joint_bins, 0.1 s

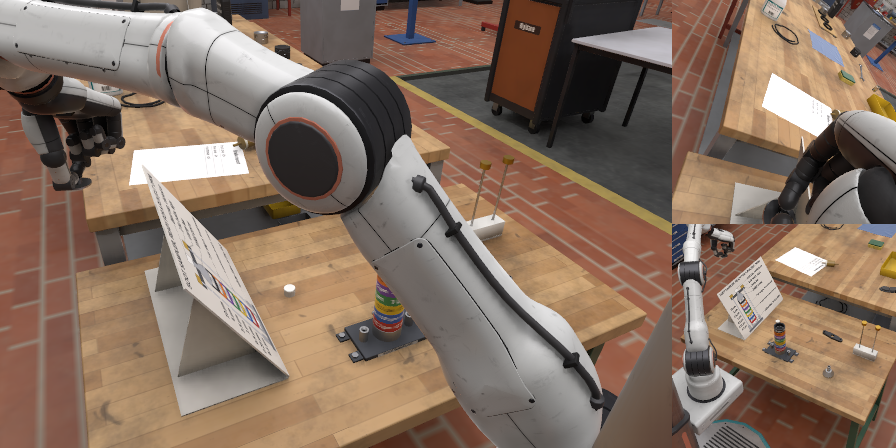R joints -43 37 54 -57 84 41, 678 430 345, 0 1 -100, 96 -28 0, 0, tips 24 52 154, 26 79 156, 9 62 97, -14 59 86, -30 57 78. Torso joints 505. Base. Camera -100 295 725, 78 -30 -55, -34 -94 3

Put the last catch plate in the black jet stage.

131 116 147 128 121 136 0 128 128 128 128 128 128 128 128 128 128 128 128 128 128 128 128 128 128 128
